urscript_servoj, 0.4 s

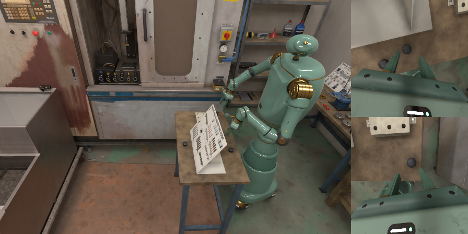R joints 30 44 -57 115 62 -91 65, 399 -183 964, 31 12 -94, 35 -94 0, 50. L joints 2 17 -23 119 50 -113 51, 372 168 960, 32 -10 -94, -28 -96 0, 50. Torso joints 496. Base. Camera 649 1406 1991, 8 -79 -61, -99 -12 3
servoj([0.5209, 0.7597, -0.9929, 2.0003, 1.0803, -1.5887, 1.1286]) # right
rq_move(140) # right
servoj([0.0406, 0.3010, -0.4081, 2.0796, 0.8657, -1.9737, 0.8891]) # left
rq_move(140) # left
set_torso([0.496])
set_base([0.000, 0.000, 0.0000])

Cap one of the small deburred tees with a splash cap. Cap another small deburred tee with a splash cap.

servoj([0.5189, 0.6684, -1.0071, 1.7853, 0.9840, -1.4351, 0.9945]) # right
servoj([0.0636, 0.3089, -0.4473, 1.9169, 0.7554, -1.7675, 0.8092]) # left
